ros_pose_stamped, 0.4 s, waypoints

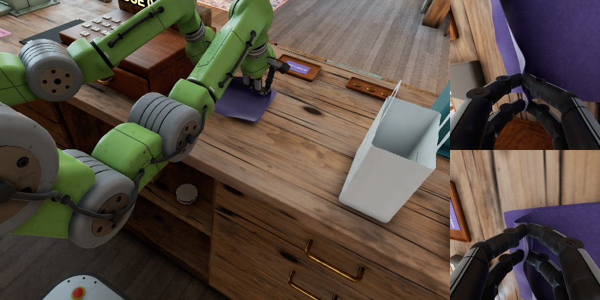R 740 -204 952, 45 -4 -89, -89 8 -45, 0, tips 18 -3 148, 18 8 149, -18 3 147, -18 -8 148. L 734 -51 950, 50 -12 -86, -84 19 -51, 0, tips 19 2 147, 18 -8 149, -18 -6 147, -18 5 147. Camera 51 -458 1414, 63 32 -71, 51 -86 7
right_pose: {position: {x: 0.7398, y: -0.2037, z: 0.9520}, orientation: {x: -0.657, y: 0.718, z: -0.170, w: 0.158}}
right_gripper: {position: 0.0000}
right_thumb: {thumb_x: 0.0182, thumb_y: -0.0028, thumb_z: 0.1478}
right_index: {index_x: 0.0184, index_y: 0.0076, index_z: 0.1486}
right_middle: {middle_x: -0.0184, middle_y: 0.0033, middle_z: 0.1467}
right_ring: {ring_x: -0.0184, ring_y: -0.0075, ring_z: 0.1476}
left_pose: {position: {x: 0.7340, y: -0.0505, z: 0.9504}, orientation: {x: -0.602, y: 0.753, z: -0.209, w: 0.166}}
left_gripper: {position: 0.0000}
left_thumb: {thumb_x: 0.0186, thumb_y: 0.0024, thumb_z: 0.1475}
left_index: {index_x: 0.0184, index_y: -0.0080, index_z: 0.1487}
left_middle: {middle_x: -0.0184, middle_y: -0.0057, middle_z: 0.1473}
left_ring: {ring_x: -0.0184, ring_y: 0.0050, ring_z: 0.1472}

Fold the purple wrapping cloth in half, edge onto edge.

right_pose: {position: {x: 0.7382, y: -0.2038, z: 0.9519}, orientation: {x: -0.657, y: 0.718, z: -0.169, w: 0.158}}
right_thumb: {thumb_x: 0.0183, thumb_y: 0.0121, thumb_z: 0.1403}
right_index: {index_x: 0.0184, index_y: -0.0154, index_z: 0.1372}
right_middle: {middle_x: -0.0184, middle_y: -0.0143, middle_z: 0.1369}
right_ring: {ring_x: -0.0184, ring_y: 0.0127, ring_z: 0.1371}
left_pose: {position: {x: 0.7331, y: -0.0507, z: 0.9509}, orientation: {x: -0.602, y: 0.753, z: -0.209, w: 0.165}}
left_thumb: {thumb_x: 0.0185, thumb_y: -0.0113, thumb_z: 0.1408}
left_index: {index_x: 0.0184, index_y: 0.0147, index_z: 0.1375}
left_middle: {middle_x: -0.0184, middle_y: 0.0131, middle_z: 0.1376}
left_ring: {ring_x: -0.0184, ring_y: -0.0136, ring_z: 0.1376}
